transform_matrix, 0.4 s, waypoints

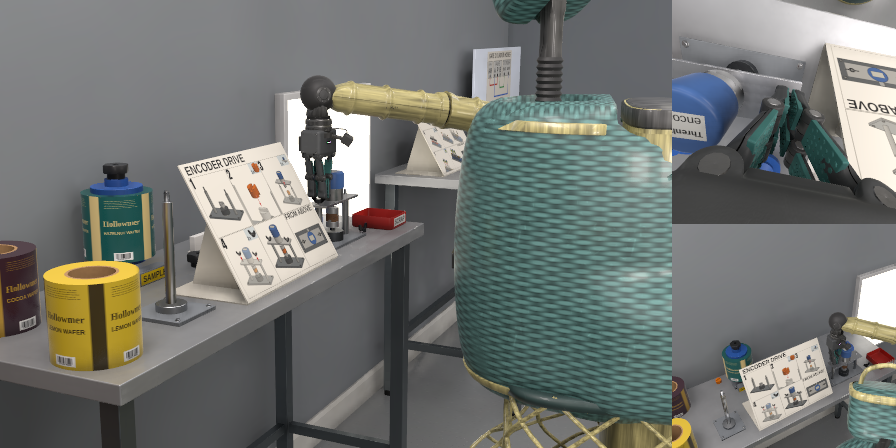R 590 -502 145, 0 1 -100, 30 95 1, 3. Camera 16 1579 519, 24 -95 -21, -97 -25 0
matrix: -0.953 0.303 -0.002 0.590 0.303 0.953 0.012 -0.502 0.005 0.011 -1.000 0.145; gripper: 0.003

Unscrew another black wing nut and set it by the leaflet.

matrix: -0.943 -0.333 0.001 0.590 -0.333 0.943 0.009 -0.501 -0.004 0.008 -1.000 0.146; gripper: 0.000
